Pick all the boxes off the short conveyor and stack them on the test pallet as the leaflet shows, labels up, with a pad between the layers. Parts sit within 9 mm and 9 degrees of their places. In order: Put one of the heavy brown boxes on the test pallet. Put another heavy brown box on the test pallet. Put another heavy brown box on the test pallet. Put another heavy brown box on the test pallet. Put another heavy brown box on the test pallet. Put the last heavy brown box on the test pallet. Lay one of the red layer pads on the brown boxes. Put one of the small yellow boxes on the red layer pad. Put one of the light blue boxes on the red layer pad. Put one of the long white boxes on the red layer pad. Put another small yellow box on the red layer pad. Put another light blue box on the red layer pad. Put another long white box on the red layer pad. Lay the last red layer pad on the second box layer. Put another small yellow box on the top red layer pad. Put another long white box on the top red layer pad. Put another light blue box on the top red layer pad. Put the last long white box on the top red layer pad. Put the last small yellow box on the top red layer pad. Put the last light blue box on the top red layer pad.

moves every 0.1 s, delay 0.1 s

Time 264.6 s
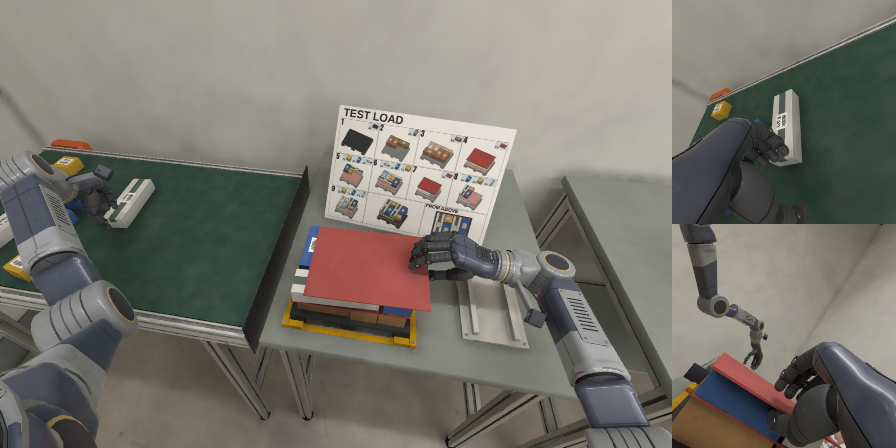C547 R541627338417554515446416509021t515528624i521565626m504564625r487565622l473567610e591618256 L363632381500600500531500405058t515490625i521417626m504417625r488417622l473415609e414600296

R505499496
R509499494
R512499492499500500500
R513499491
R511497490
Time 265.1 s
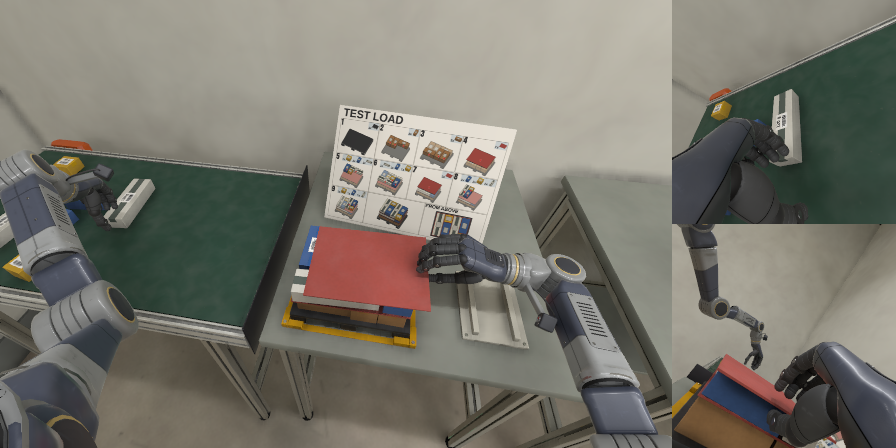C547 R546627335417555514446416510021t515528624i521565626m504564625r487565622l473567610e592618254 L363632381500600500531500405058t515490625i521417626m504417625r488417622l473415609e414600296

R507494490
R503493492
R500494494
R499496496
hold
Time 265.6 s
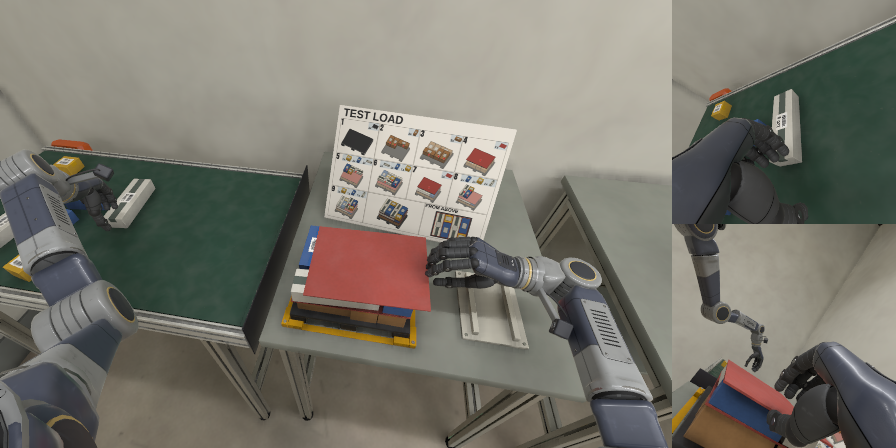C547 R547624332418555514446416510021t515528624i521565626m504564625r487565622l473567610e592619251 L363632381500600500531500405058t515490625i521417626m504417625r488417622l473415609e414600296

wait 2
R498499499
R496499499
R494499499
R492499500
R491500501e500499501
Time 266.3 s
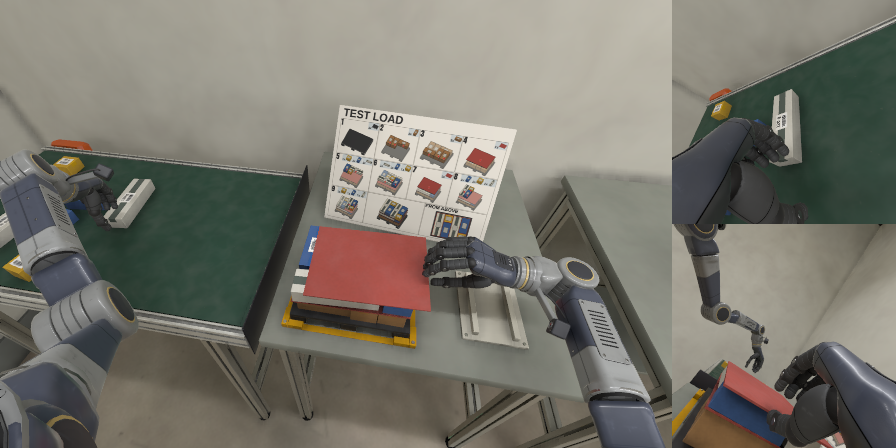C547 R545624332417555514446416510021t515528624i521565626m504564625r487565622l473567610e591619251 L363632381500600500531500405058t515490625i521417626m504417625r488417622l473415609e414600296

R492500501
R492499501
R492499501
R493500500
R495500500
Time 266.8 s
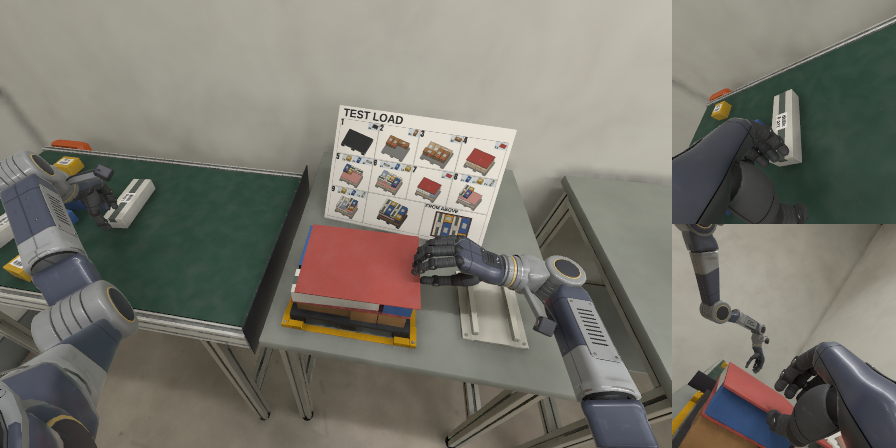C547 R540624333417555514446416510021t515528624i521565626m504564625r487565622l473567610e590620251 L363632381500600500531500405058t515490625i521417626m504417625r488417622l473415609e414600296

R496500500
hold
hold
hold
R505499498
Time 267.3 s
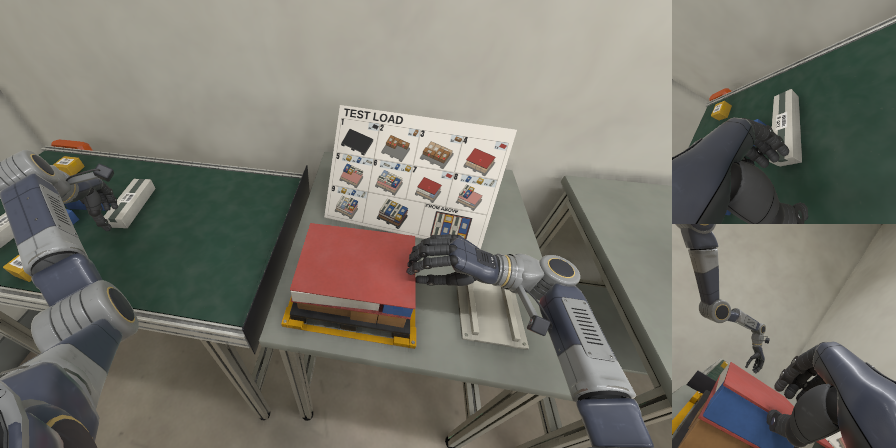C547 R539624333417555514446416510021t515528624i521565626m504564625r487565622l473567610e590620251 L363632381500600500531500405058t515490625i521417626m504417625r488417622l473415609e414600296

R510498497
R518497495500501500500
R524496493500502500500
R531493490500506499500e507499486
R536491487500509498500
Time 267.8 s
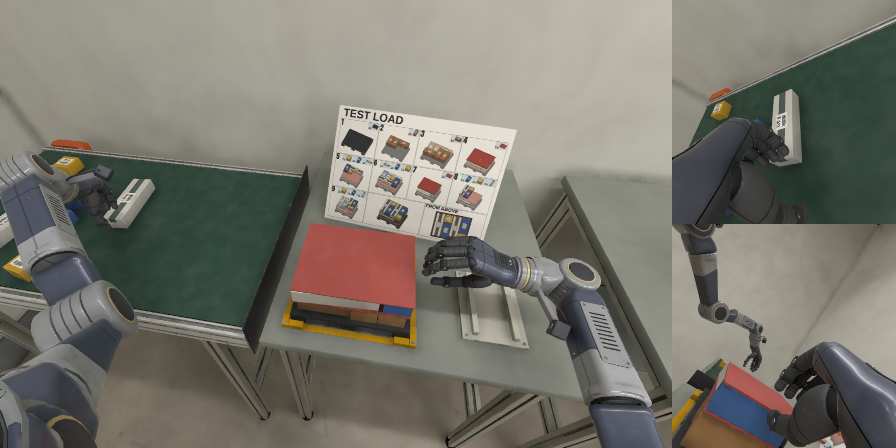C547 R549623331419555518446417512021t515528624i521565626m504564625r487565622l473567610e592620247 L363632381500600500531500405058t515490625i521417626m504417625r488417622l473415609e414600296

R536489485499512497500
R534488485499514497500
R533488485499516497500e496506473
R532489486498516497500
R532490486498515496500
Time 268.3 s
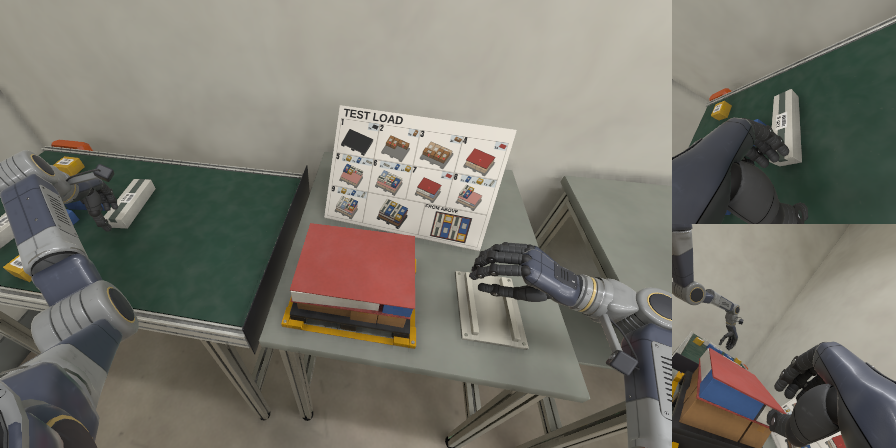C547 R568617324430560538447420529021t515528624i521565626m504564625r487565622l473567610e590623233 L363632381500600500531500405058t515490625i521417626m504417625r488417622l473415609e414600296

R532490486498515496500
R531489486498516497500
R531489486498516497500
R531489486497515497500e496500486
R530490486497515498500
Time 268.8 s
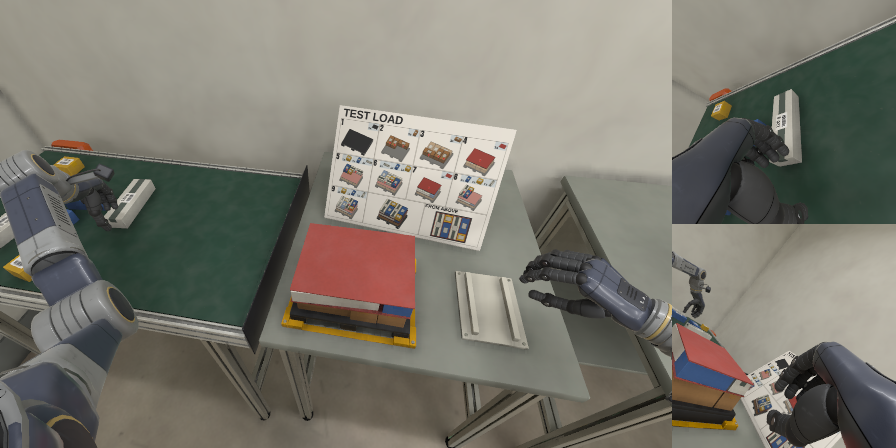C547 R585612318446566552453425545021t515528624i521565626m504564625r487565622l473567610e585625226 L363632381500600500531500405058t515490625i521417626m504417625r488417622l473415609e414600296

R528491487498514498500
R524492489498512498500e493504500
R519493491498510498500e493504505
R515494493498508499500e494503506
R510496495499505499500
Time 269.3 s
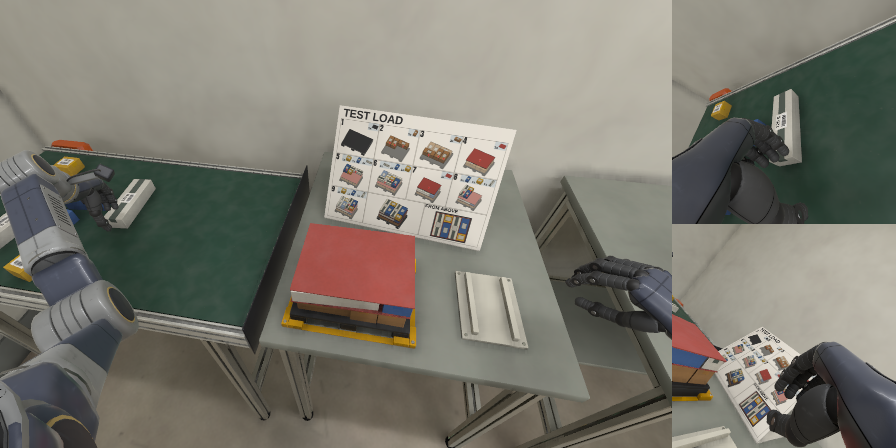C547 R598608313461570560462428559021t515528624i521565626m504564625r487565622l473567610e582627223 L363632381500600500531500405058t515490625i521417626m504417625r488417622l473415609e414600296

R506498497499503499500
R503499498500501500500
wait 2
R500499499
hold
B500501499
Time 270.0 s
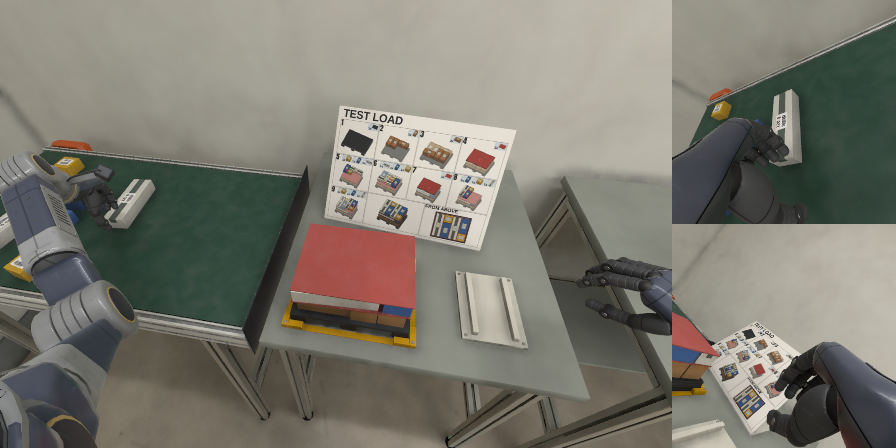C547 R601607312463570561464429561021t515528624i521565626m504564625r487565622l473567610e581627224 L363632381500600500531500405058t515490625i521417626m504417625r488417622l473415609e414600296

B499506498
B498512496
B497518493
B495524490
B494530488
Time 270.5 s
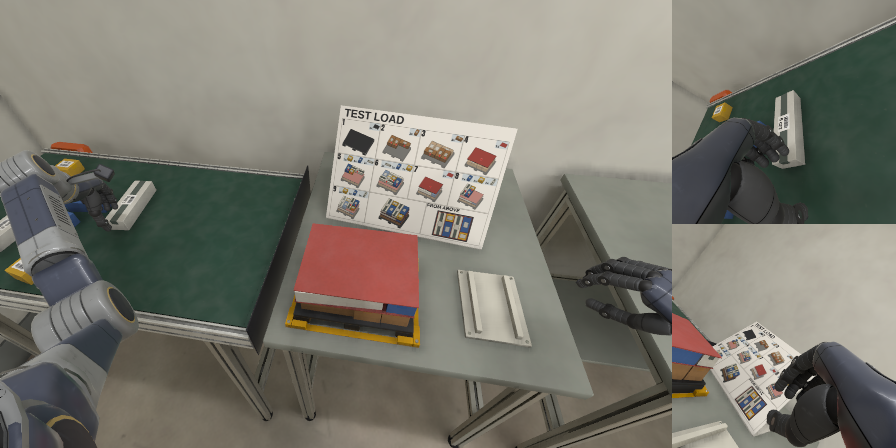C547 R600608312463570561464429560021t515528624i521565626m504564625r487565622l473567610e581627224 L363632381500600500531500405058t515490625i521417626m504417625r488417622l473415609e413600296

B494536486
B493541484
B492546482
B492551480
R499499499 B491555478
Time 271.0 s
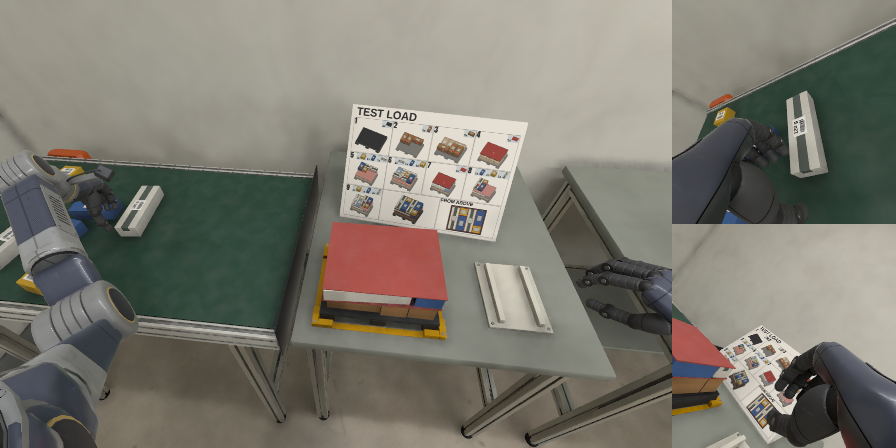C547 R600607312463570561464429560021t515528624i521565626m504564625r487565622l473567610e578627223 L363632381500600500531500405058t515490625i521417626m504417625r488417622l473415609e411600297

B490559476
B490562475
B490565475
B489567474
B489569472
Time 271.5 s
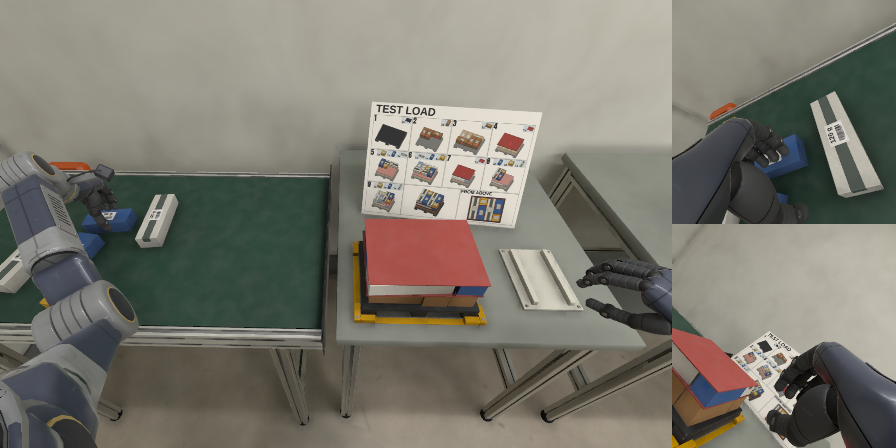C547 R601607312463570561464429560021t515528624i521565626m504564625r487565622l473567610e577627223 L363632381500600500531500405058t515490625i521417626m504417625r488417622l473415609e411600297

B489570472
B488571472
B488571472
B489571472
B489570472
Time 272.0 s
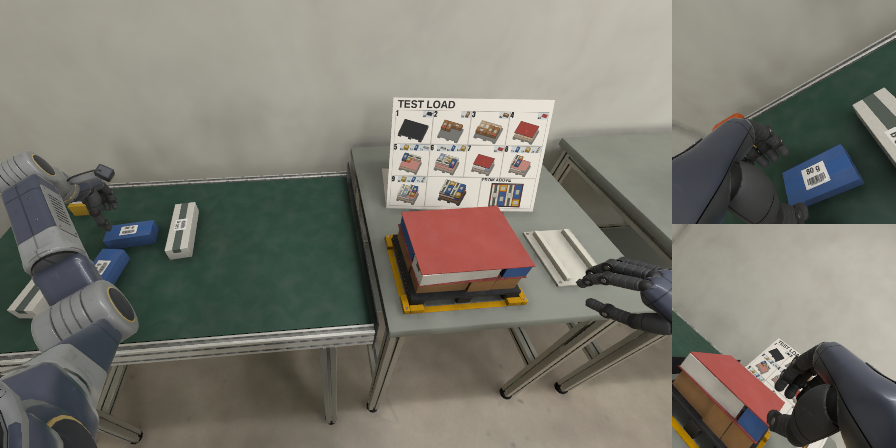C547 R601607312463570561464429560021t515528624i521565626m504564625r487565622l473567610e581627224 L363632381500600500531500405058t515490625i521417626m504417625r488417622l473415609e414600296

B489569473
B489566474
B490564475
B490561476
B490557477
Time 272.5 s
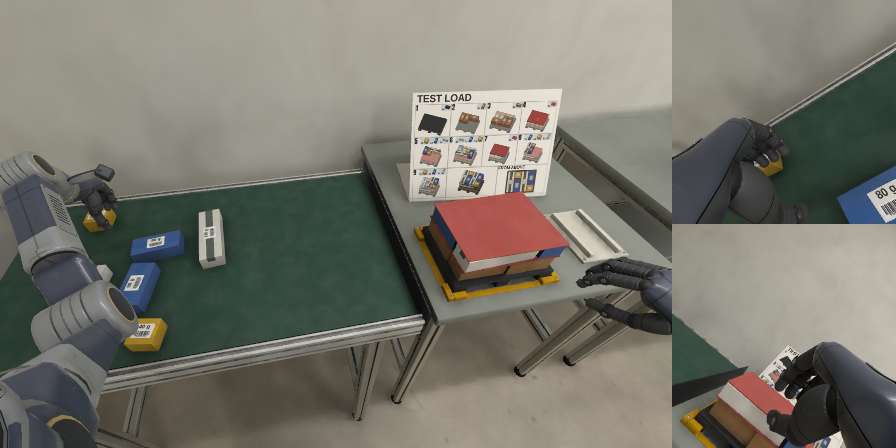C547 R601607312464570561464429560021t515528624i521565626m504564625r487565622l473567610e582627224 L363632381500600500531500405058t515490625i521417626m504417625r488417622l473415609e414600296

B491553479
B492549481
B493544482
B493538484
B494533487
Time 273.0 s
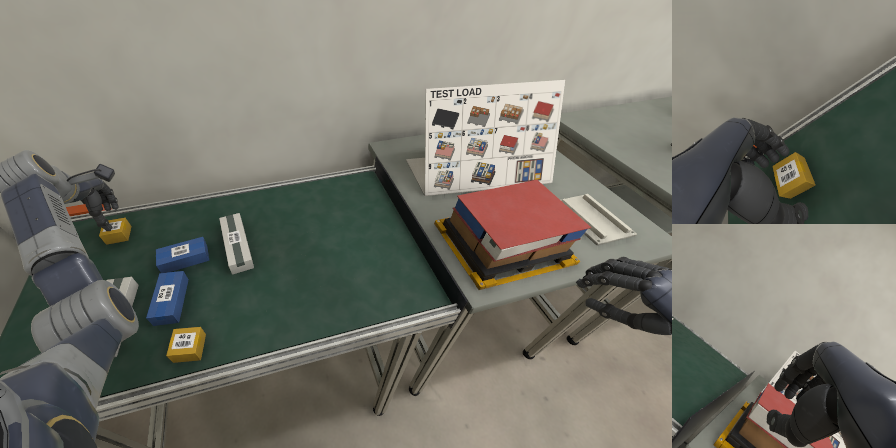C547 R601607312464570561464429560021t515528624i521565626m504564625r487565622l473567610e582627224 L364632381501600500531500405058t515490625i521417626m504417625r488417622l473415609e415600296

B495528489
B496522491
B497515494
B499509497
hold
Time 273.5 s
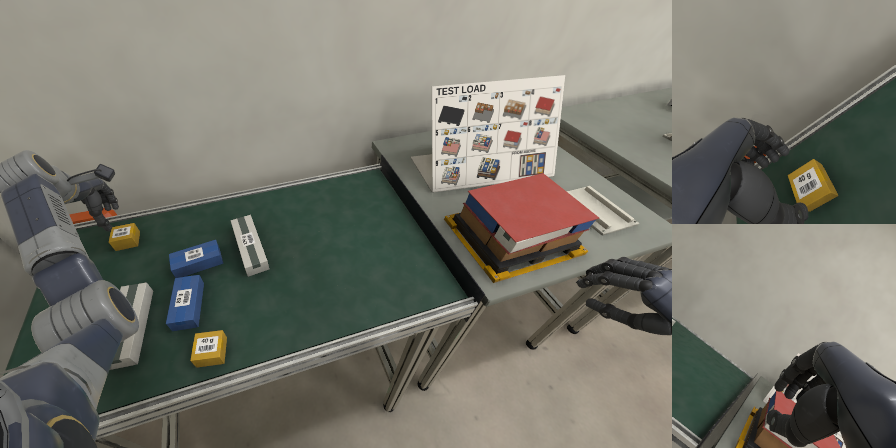C547 R601607312464570561464429560021t515528624i521565626m504564625r487565622l473567610e582627224 L364632381501600500531500405058t515490625i521417626m504417625r488417622l473415609e415600296

hold
hold
hold
hold
hold
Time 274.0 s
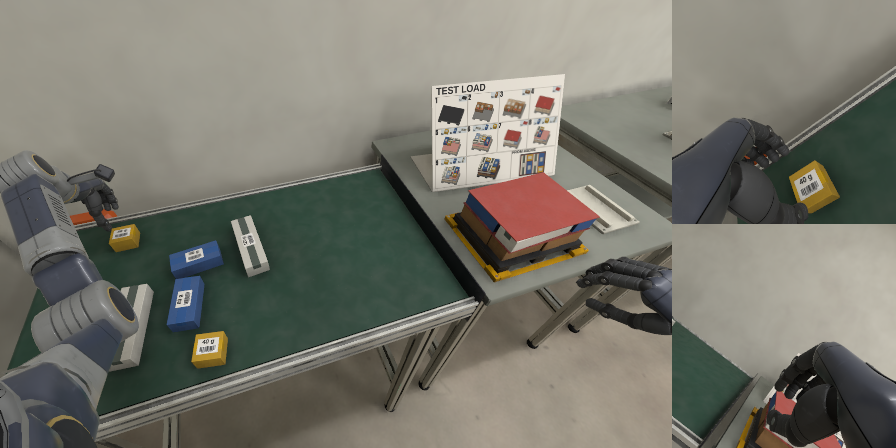C547 R601607312463570561464429560021t515528624i521565626m504564625r487565622l473567610e581627224 L363632381500600500531500405058t515490625i521417626m504417625r488417622l473415609e414600296

hold
hold
L500503499t500505500i500494500m500495500r500494500l499494500
L500509500t500509500i500490500m500491500r500490500l499491499
L500518500
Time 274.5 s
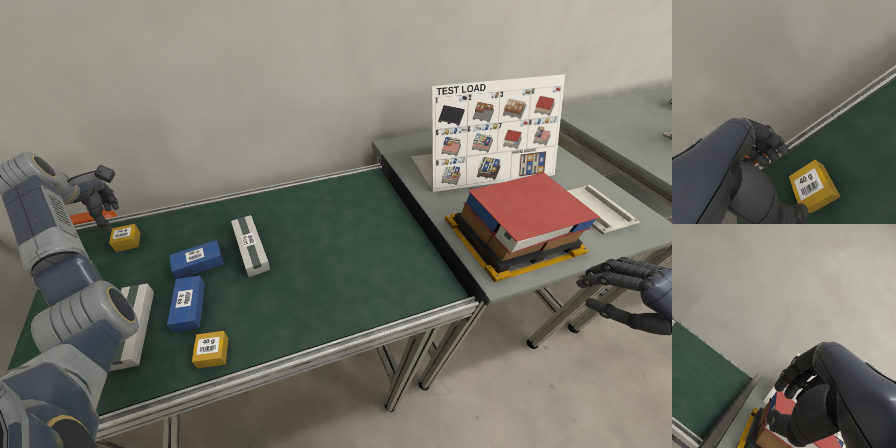C547 R601607312463570561464429560021t515528624i521565626m504564625r487565622l473567610e581627224 L363633381500600500531500405063t515492625i521414626m504414625r487414622l472411609e414601296

L500524501
L500526501
L500525502
L500521501
L500517499
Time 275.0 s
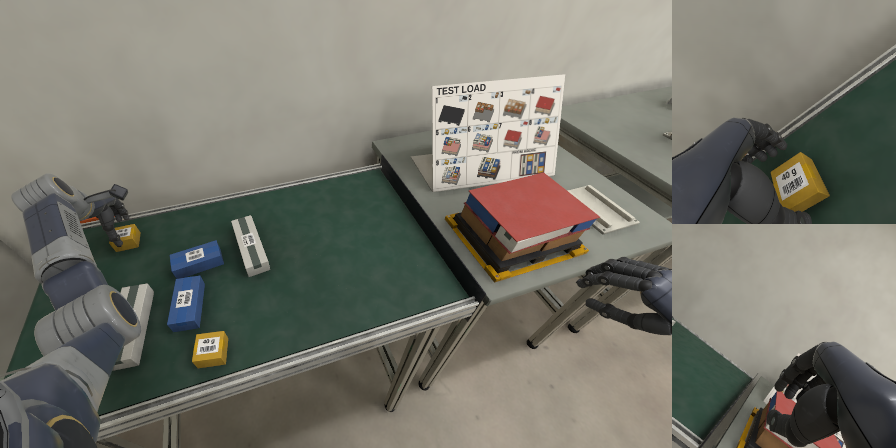C547 R601607312463570561464429560021t515528624i521565626m504564625r487565622l473567610e581627224 L363647383501600500531500405076t515499625i521407626m504408625r487407622l472407608e415602295

L500511499
L501506499
L501502499
hold
hold
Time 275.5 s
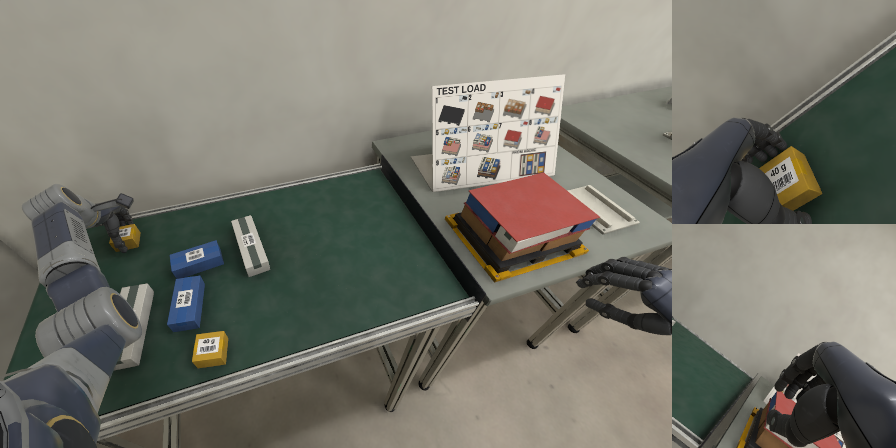C547 R601607312463570561464429560021t515528624i521565626m504564625r487565622l473567610e581627224 L363651382500600500531500405076t515499625i521407626m504408625r487407622l472407608e415603295

hold
hold
hold
L499499499
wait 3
Lt500492500i500507500m500509500r500508500l500509501
Lt500489500i500511500m500512500r500512500l500512501
Lt500489500i500511500m500512500r500512500l500509501
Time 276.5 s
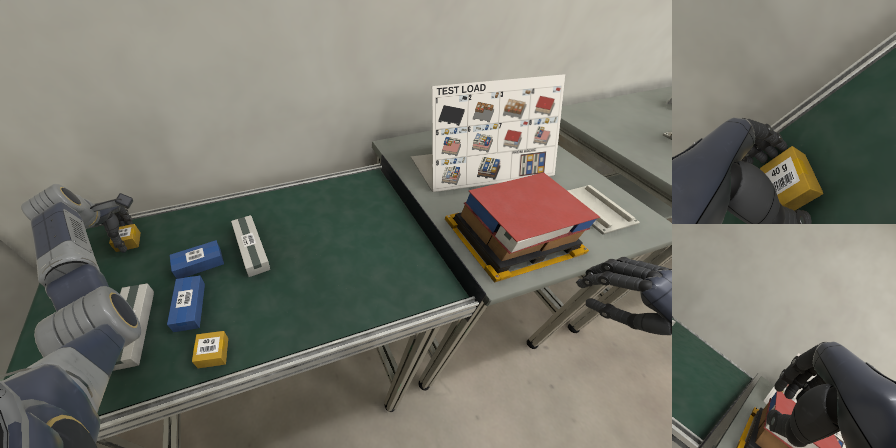C547 R601607312463570561464429560021t515528624i521565626m504564625r487565622l473567610e581627224 L363651382500600500531500405068t515495625i521411626m504413625r488411622l473413609e415602295

Lt500491500i500509500m500505500r500505500l500504500
Lt500497500i500505500m500504500r500504500l500502500
Lt500500499i500501500m500501500r500505500l500504500
Lt500494499i500503499m500503499
Lt500486498i500506499m500503499r500502500
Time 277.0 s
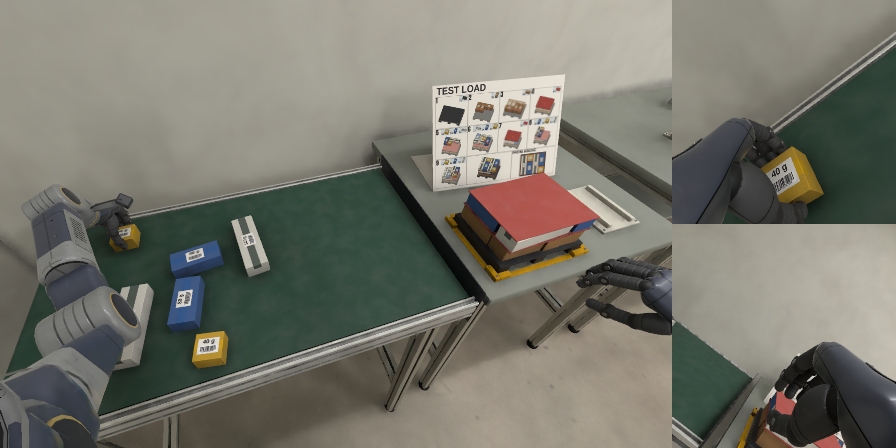C547 R601607312463570561464429560021t515528624i521565626m504564625r487565622l473567610e581627224 L363651382500600500531500405052t515488624i521421626m504421625r487422622l473421609e415602295

Lt500483498i500507499m500504499r500502499
Lt500482498i500509499m501506500l500502500
Li500510499l500504500
Lm500507499
Lt500485498i500508499m500506499r500502500
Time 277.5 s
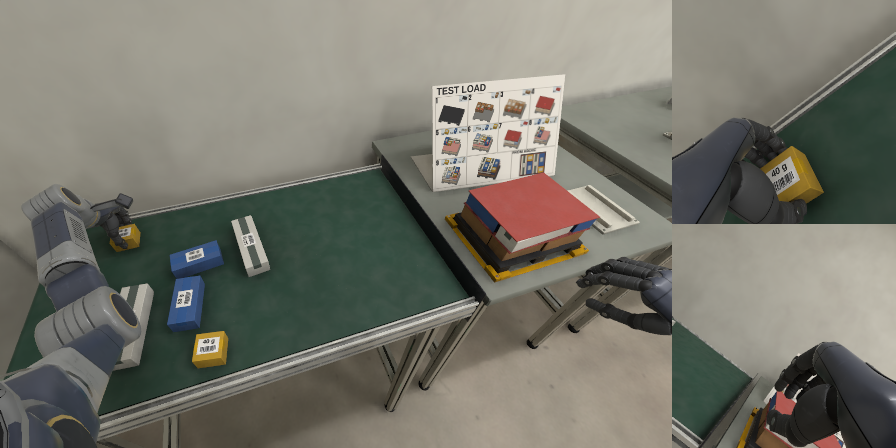C547 R601607312463570561464429560021t515528624i521565626m504564625r487565622l473567610e581627224 L363651382500600500531500405049t516486624i521422625m504422625r487422621l473425609e415602295

L500496499t500488498i500506499m500505499r500501500
L500492499t499489499m500504499
L500484499t499490499i500505499
L501477499t499491500i500505500
L503467499t500490499
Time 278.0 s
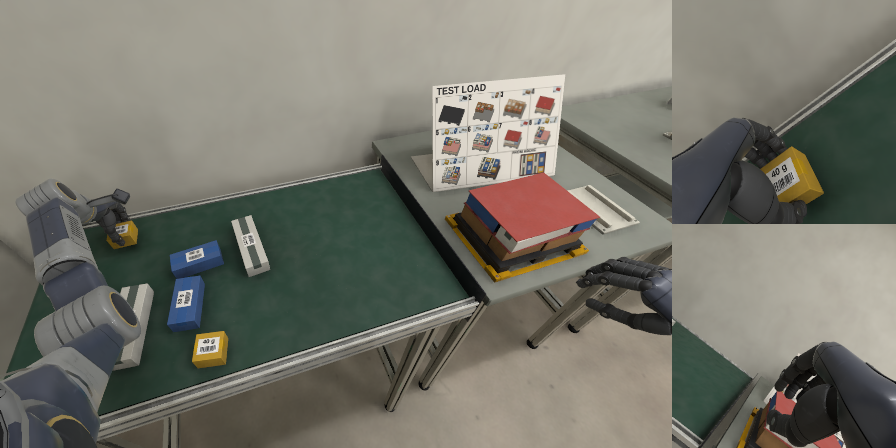C547 R601607312463570561464429560021t515528624i521565626m504564625r487565622l473567610e582627224 L363647382500600500531500405049t515487624i521422625m504422625r487422621l473426609e415602295

L507459499t500489499
L518460497499501500500
L532469494
L543481492t500490499
L548491492500500500500
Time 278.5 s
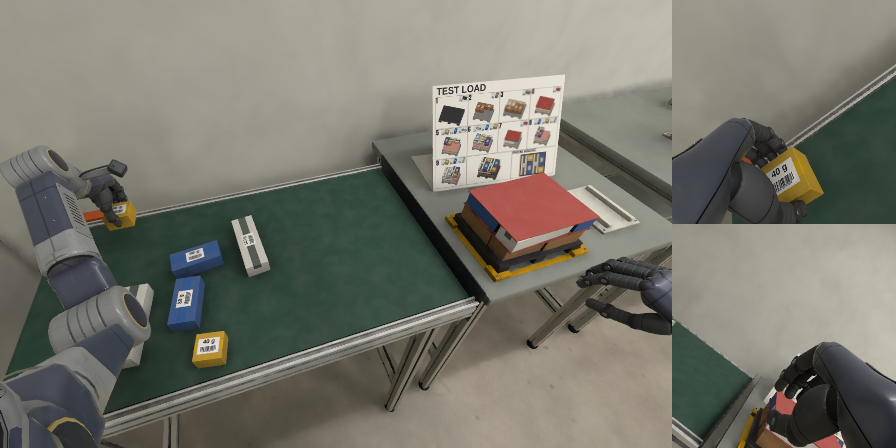C547 R601607312463570561464429560021t515528624i521565626m504564625r487565622l473567610e581627224 L375628381500600500530500405049t515487624i521422626m504422625r487422621l473426609e420606295

L550496493t500491499i500504499
L551497492
L550496492
L550494492t500489499
L550493492t500488499i499505500
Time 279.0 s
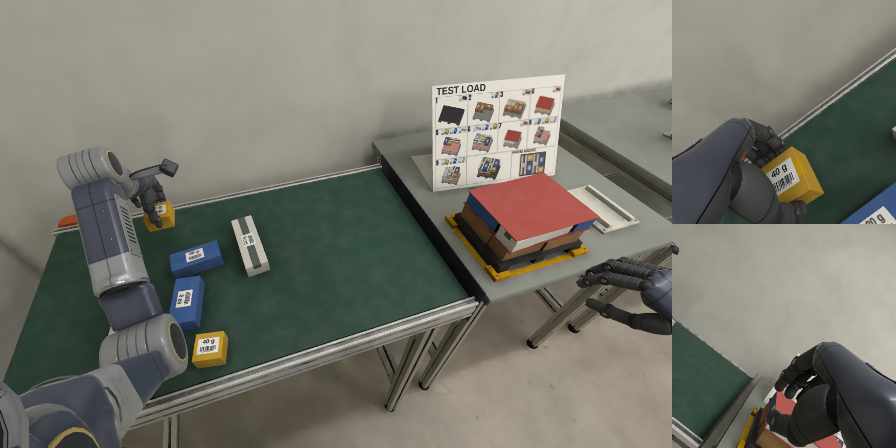C547 R601607312463570561464429560021t515528624i521565626m504564625r487565622l473567610e581627224 L400626377500600500530500405049t515487624i521422625m504423625r487422621l473426609e430614291

L549492492t500487499
L549492492499501499500
L550492492t500489498i500506499
L550492492
L550492492t500491499i500505499
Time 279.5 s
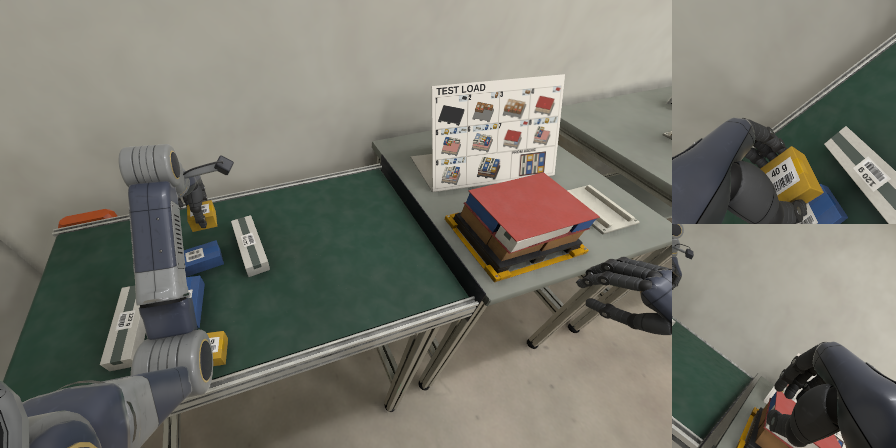C547 R601607312463570561464429560021t515528624i521565626m504564625r487565622l473567610e581627224 L430621373500600500530500404049t515486624i521422625m504422625r487422621l473426609e441619288

L549493492
L549493492500501500500
L549494492t500488499
L550495491i500505500
L550494490
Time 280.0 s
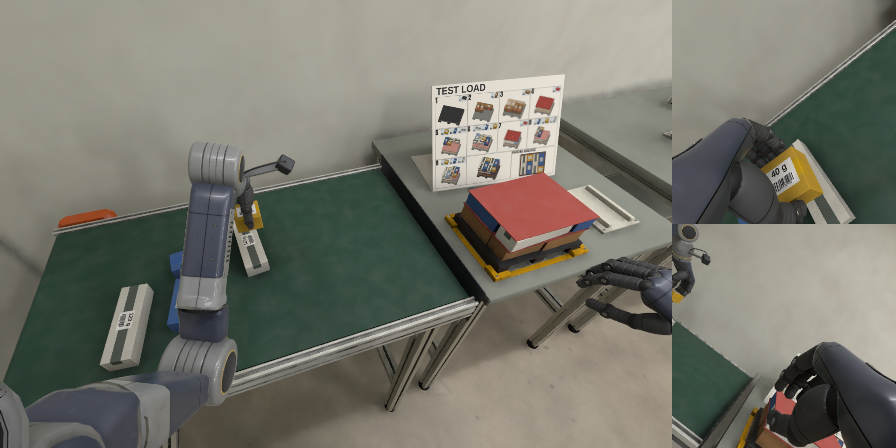C547 R601607312463570561464429560021t515528624i521565626m504564625r487565622l473567610e581627224 L454618369500600500529500404049t515486624i521422625m504422625r487422621l473426609e448620288

L548493490
L548493491t500489499
L548494491t500490499
L546494492
L541494493500501500500t500491499
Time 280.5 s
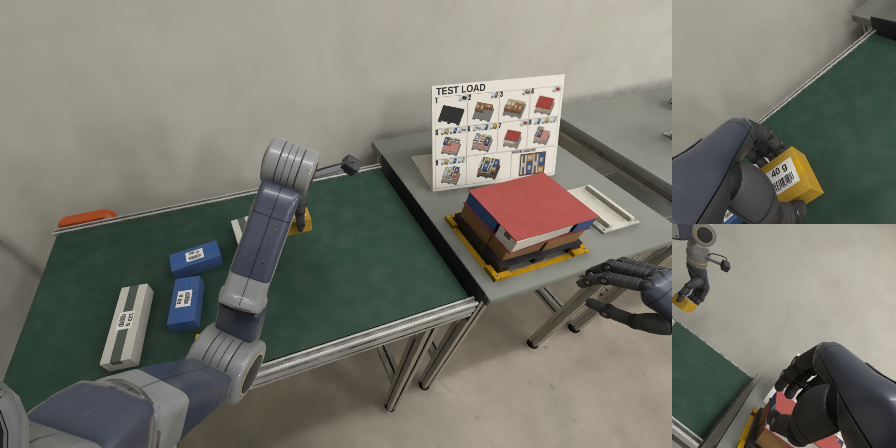C547 R600607312463570561464429560021t515528624i521565626m504564625r487565622l473567610e581627224 L484615364500600500529500404049t515486624i521422626m504422625r487422621l473426609e460617290

L534495494i500505499
L527496495
L519496497i500504499
L512497498t500490499
L506499498t500489499i500505500
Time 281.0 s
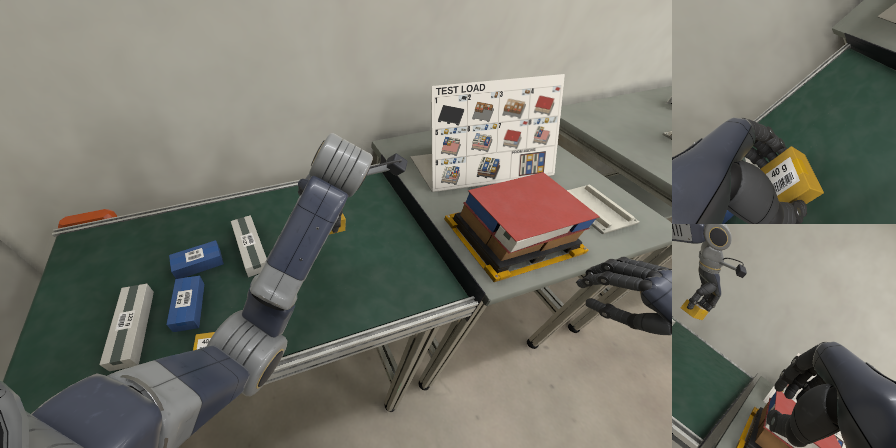C547 R600607312463570561464429560021t515528624i521565626m504564625r487565622l473567610e581627224 L497613362500600500528500404049t515487624i521422625m504422625r487422621l473426609e467613292

hold
Lr501501500
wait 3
Lt500491499r500501500
L498500499i500504499
hold
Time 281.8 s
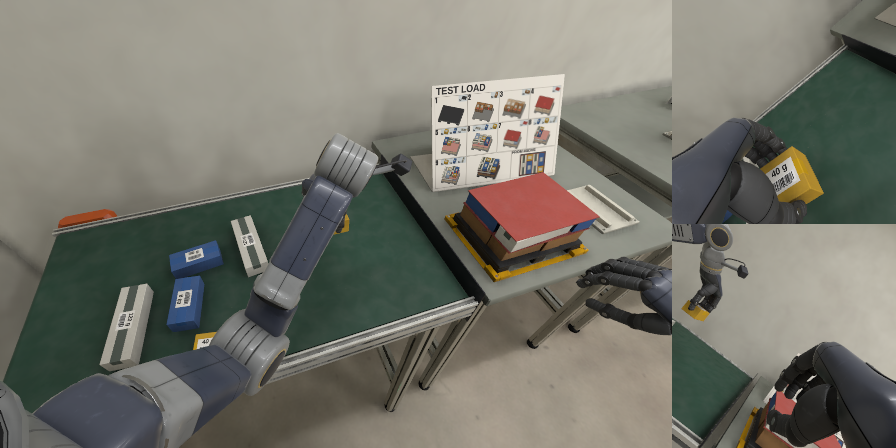C547 R600607312463570561464429560021t515528624i521565626m504564625r487565622l473567610e581627224 L498613362500600500528500404049t515487624i521422625m504422625r488422622l473426609e467613292

hold
Lt500490499
Lt500489499i500505500
hold
B502496500
B506489500
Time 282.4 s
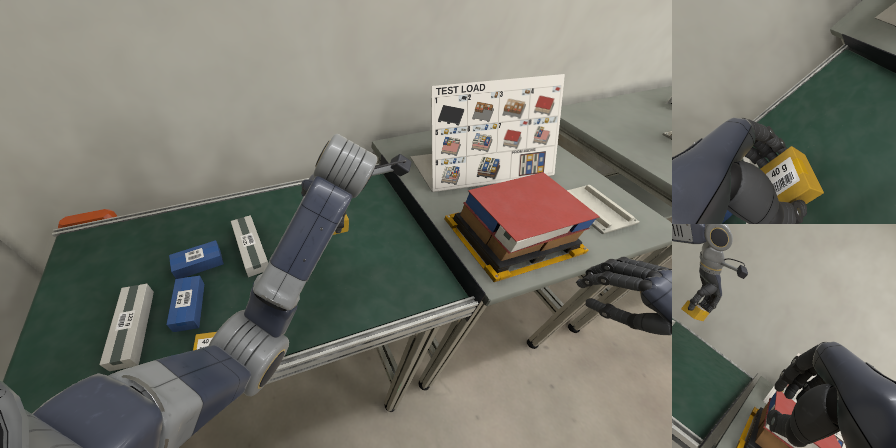C547 R600607312463570561464429560021t515528624i521565626m504564625r487565622l473567610e581627224 L498613362500600500528500404049t515486624i521422625m504422625r488422622l473426609e467613292

B510480500
B513472500
Lt500490499 B517464500
B520458500
Lt500491499 B523453500
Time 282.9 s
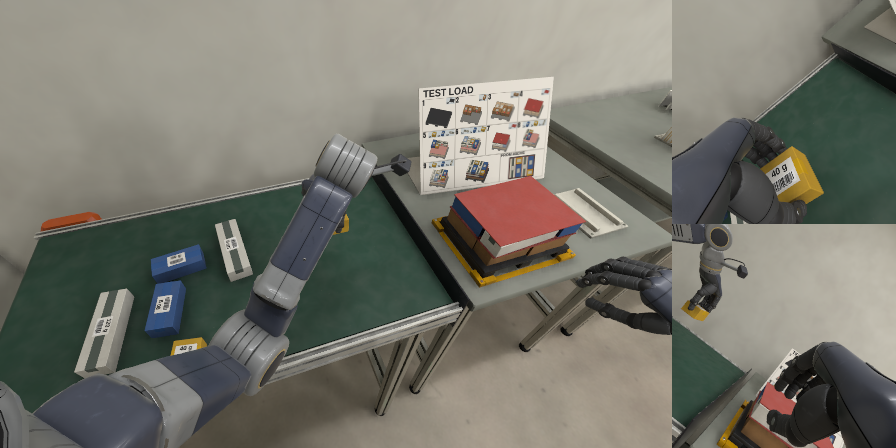C547 R601607312464570561464429560021t515528624i521565626m504564625r487565622l473567610e584627225 L498613362500600500528500404049t515487624i521422625m504422625r488422622l473426609e470613293

B525448500
B527443500
B529440499
B530439499
B530438500
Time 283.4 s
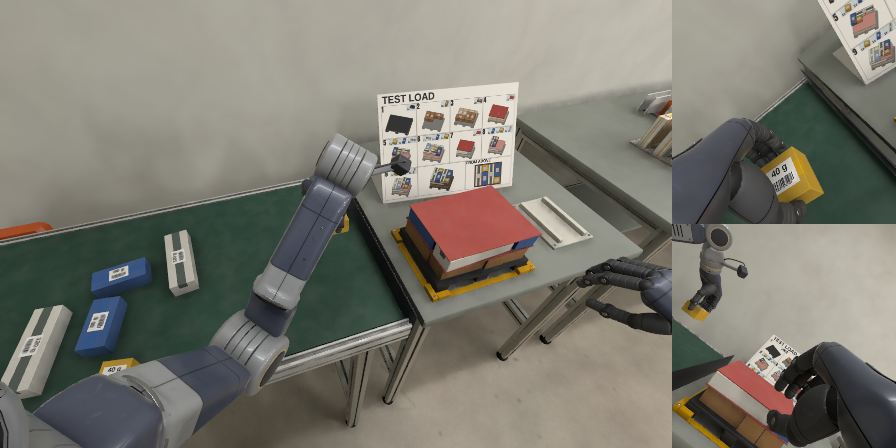C547 R601607312463570561464429560021t515528624i521565626m504564625r487565622l473567610e585627225 L498613362500600500528500404049t515487624i521422625m504422625r488422622l473426609e470613293

B530438500
L498499499 B530439500
B528442500
B526445500
B524450499
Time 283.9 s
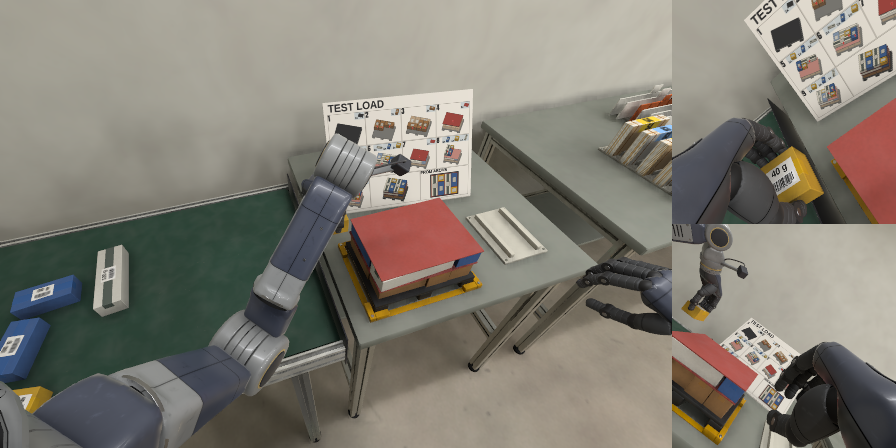C547 R600608312463570561464429560021t515528624i521565626m504564625r487565622l473567610e580627223 L498613362500600500528500404049t515487624i521422625m504422625r488422622l473426609e466613292

B522456500
B519462500
B515469500
B511476500
B507484500
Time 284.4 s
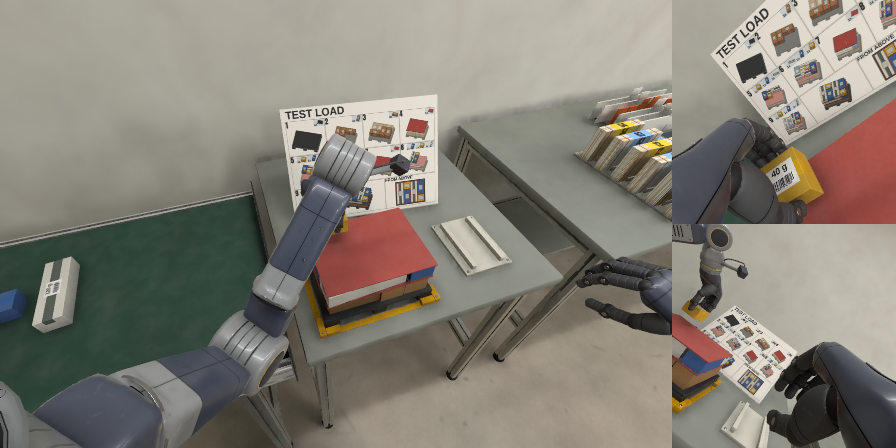C547 R600608312463570561464429561021t515528624i521565626m504564625r487565622l473567610e581627223 L497613362500600500528500404049t515487624i521422625m504422625r488422622l473426609e467614292

B504492500
hold
hold
hold
hold
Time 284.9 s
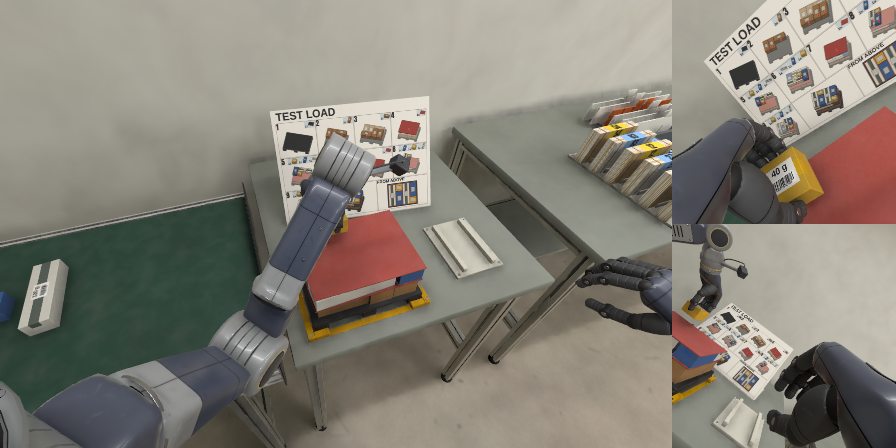C547 R600607312463570561464429560021t515528624i521565626m504564625r487565622l473567610e581627224 L497613362500600500528500404049t515487624i521422625m504422625r488422622l473426609e467614292

hold
hold
hold
hold
L500502500
